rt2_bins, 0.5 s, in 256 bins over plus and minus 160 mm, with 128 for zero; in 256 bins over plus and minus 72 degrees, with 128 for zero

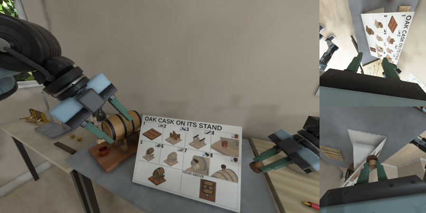R 507 -341 182, 17 62 -77, -97 -4 -25, 21. L 465 104 347, 28 -47 -84, 65 -54 52, 58. Base. Camera 214 0 494, 94 0 -34, 0 -100 0

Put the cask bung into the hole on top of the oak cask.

0 97 209 181 150 87 152 254 112 81 125 106 145 130 121 128 128 128
